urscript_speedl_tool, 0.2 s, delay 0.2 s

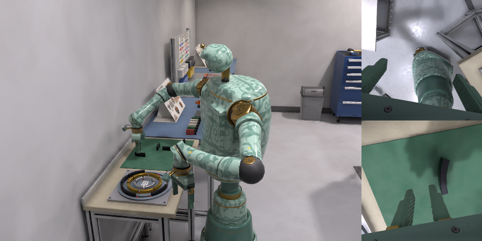R -282 887 1872, 0 100 0, 12 0 99, 25. L -14 781 1178, 0 100 0, -52 0 86, 110. Base. Camera 1804, -1 35 94, 100 3 0

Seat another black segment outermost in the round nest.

speedl(in_tool([0.010, 0.046, 0.001, 0.01, 0.00, 0.22]), a=5) # right
rq_move(197) # right
speedl(in_tool([0.000, 0.000, 0.000, 0.00, 0.00, 0.00]), a=5) # left
rq_move(0) # left
set_base([0.000, 0.000, 0.00])
